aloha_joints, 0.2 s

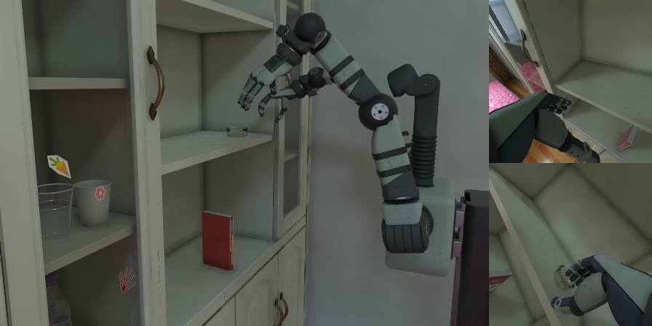R joints 156 18 69 65 62 -27 -48, 539 -73 481, 35 14 -93, 86 35 38, 40, tips 12 13 104, 18 65 105, 3 66 106, -10 66 102. L joints 170 -2 -15 39 71 -96 -6, 428 292 557, 40 -47 -79, -51 -83 23, 81, tips 13 10 103, 18 -89 104, 3 -89 105, -11 -90 102. Torso joints 795. Camera 2 1309 587, 41 -90 -18, -91 -41 0
[2.968, -0.043, -0.255, 0.682, 1.231, -1.670, -0.106, 1.00, 0.013, 0.010, 0.103, 0.018, -0.089, 0.104, 0.003, -0.089, 0.105, -0.011, -0.090, 0.102, 2.727, 0.306, 1.210, 1.136, 1.079, -0.474, -0.844, 0.50, 0.012, 0.013, 0.104, 0.018, 0.065, 0.105, 0.003, 0.066, 0.106, -0.010, 0.066, 0.102, 0.795]

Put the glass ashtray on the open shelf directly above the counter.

[2.963, -0.041, -0.254, 0.679, 1.230, -1.669, -0.104, 1.00, 0.013, 0.010, 0.103, 0.018, -0.089, 0.104, 0.003, -0.089, 0.105, -0.011, -0.090, 0.102, 2.780, 0.351, 1.244, 1.237, 1.119, -0.469, -0.796, 0.50, 0.012, 0.013, 0.104, 0.018, 0.065, 0.105, 0.003, 0.066, 0.105, -0.010, 0.066, 0.102, 0.795]
